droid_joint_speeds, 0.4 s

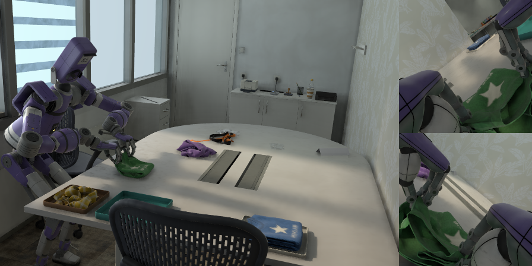R joints 80 56 -76 135 8 -53 63, 468 -66 69, 32 19 -93, 80 46 37, 0, tips 15 38 125, 22 52 126, 3 52 125, -12 47 122. L joints 88 50 -86 135 1 -69 78, 475 64 67, 35 -11 -93, -88 29 -37, 0, tips 15 -37 125, 21 -52 126, 1 -51 126, -13 -47 121. Torso joints 331. Base. Camera 1445 -1876 782, -27 93 -26, 95 29 6

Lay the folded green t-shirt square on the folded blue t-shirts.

[0.03, 0.02, 0.05, 0.01, 0.02, 0.03, 0.00, 1.00, 0.000, 0.000, 0.000, 0.000, 0.000, 0.000, 0.000, 0.000, 0.000, 0.000, 0.000, 0.000, 0.02, 0.01, 0.05, 0.02, 0.00, -0.02, 0.00, 1.00, 0.000, 0.000, 0.000, 0.000, 0.000, 0.000, 0.000, 0.000, 0.000, 0.000, 0.000, 0.000, 0.000, 0.000, 0.000, 0.000]
